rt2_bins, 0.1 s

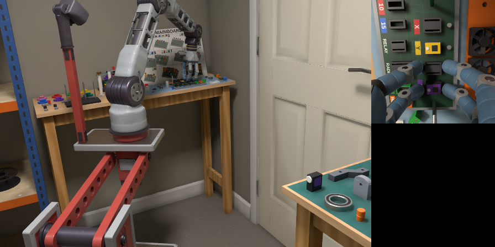R 847 -187 883, -9 13 -99, 82 57 0, 25, tips 18 -21 147, 18 20 147, -18 20 146, -18 -21 146. Base. Camera -1076 -506 1272, 93 17 -32, 16 -98 -6

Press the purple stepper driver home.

0 128 128 128 128 128 128 203 128 128 128 128 128 128 128 128 128 128 128 128 128 128 128
